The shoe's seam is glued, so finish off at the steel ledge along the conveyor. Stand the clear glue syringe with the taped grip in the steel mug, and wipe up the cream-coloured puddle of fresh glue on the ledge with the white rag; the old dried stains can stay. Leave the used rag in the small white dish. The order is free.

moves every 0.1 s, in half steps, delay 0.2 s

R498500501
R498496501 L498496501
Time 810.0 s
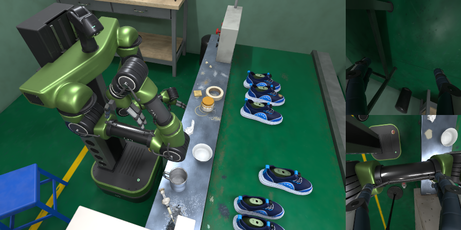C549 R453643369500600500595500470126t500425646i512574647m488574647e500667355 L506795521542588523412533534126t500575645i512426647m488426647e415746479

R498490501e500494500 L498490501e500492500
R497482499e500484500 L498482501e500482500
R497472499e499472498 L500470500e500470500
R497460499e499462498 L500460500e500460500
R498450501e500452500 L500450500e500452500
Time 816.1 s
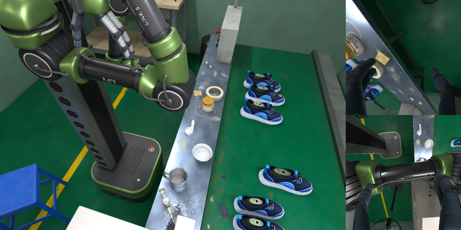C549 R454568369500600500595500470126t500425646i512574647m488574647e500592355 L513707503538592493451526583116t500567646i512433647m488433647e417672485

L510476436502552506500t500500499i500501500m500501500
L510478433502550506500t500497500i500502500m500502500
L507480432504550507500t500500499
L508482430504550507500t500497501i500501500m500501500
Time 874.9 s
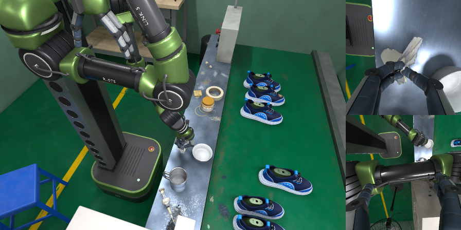C549 R454568369500600500595500470126t500425646i512574647m488574647e500592355 L511727389501600499595499470000t500505641i512494644m488494644e452673470

L507512582
L518514577
L518514548
L509514506
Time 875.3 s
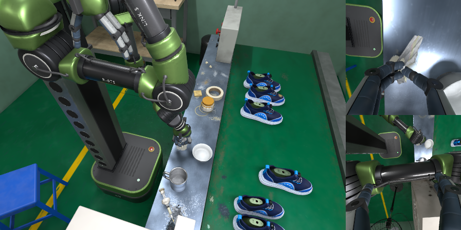C549 R453568369500600500595500470126t500425646i512574647m488574647e499592355 L510727397501600499595499470000t500505642i512494644m488494644e448674478

L498514468
L488514443
L479514432
L472512437
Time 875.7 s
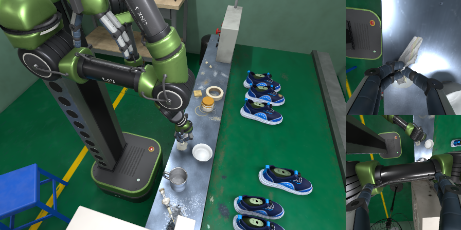C549 R453568369500600500596500470126t500425646i512574647m488574647e500593355 L512727398501600499595499470000t500505641i512494644m488494644e449674476

L485512460
L513512491
L534512525
L541512557
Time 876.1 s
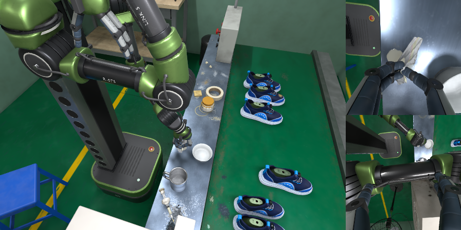C549 R454568369500600500595500470126t500425646i512574647m488574647e500592355 L509727389501600500595499470000t500505641i512494644m488494644e451673471

L538512571
L532512572
L521512546
L510514508
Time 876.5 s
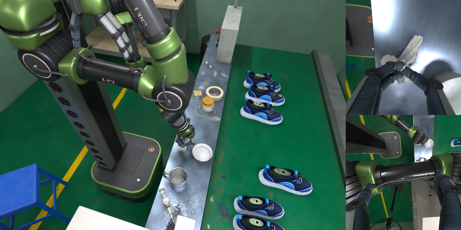C549 R453568368500600500595500470126t500425646i512574647m488574647e499592355 L515727397500600499595499470000t500505641i512494644m488494644e451674475

L499514469
L488514443
L479512432
L471512435
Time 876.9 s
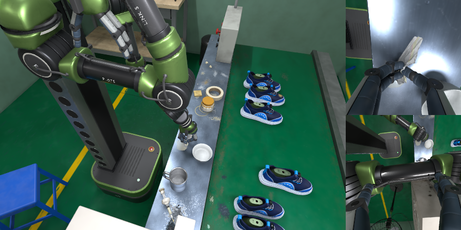C549 R453568369500600500596500470126t500425646i512574647m488574647e500592355 L517727397501600499595499470000t500505641i512494644m488494644e452674473

L468512464
L469512504
L475512546
L484512576
